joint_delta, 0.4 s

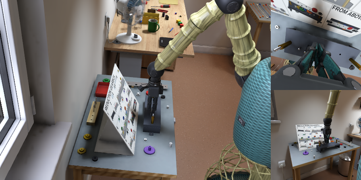R joints 153 -10 -12 127 29 -31 -16, 577 -261 92, -1 0 -100, -26 -96 0, 5. Torso joints 454. Camera 1021 1069 1123, -21 -81 -55, -98 21 7

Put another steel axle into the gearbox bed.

R496503502502502509499495
